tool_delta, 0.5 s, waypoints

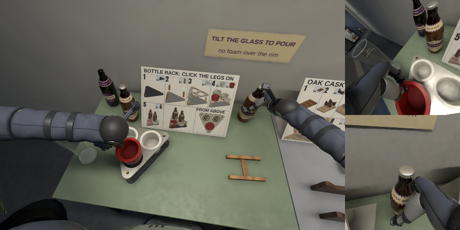R 374 622 511, -41 85 33, 63 0 78, 90, tips 15 -6 124, 21 100 125, 4 100 125, -12 100 122, -27 100 105. L -200 581 279, 16 99 -3, 86 -16 -48, 0, tips 15 -38 123, 24 -52 125, 6 -51 125, -11 -43 56, -22 -42 51. Base. Head 9 54. Camera 1599, 0 81 58, 100 0 0

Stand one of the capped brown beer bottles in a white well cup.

R500500500500500500486t500508500i500492500m500492500r500494500l500495502 L500500507496492499500t503473487i496512494m498514492r500500500l501501501 B500500500
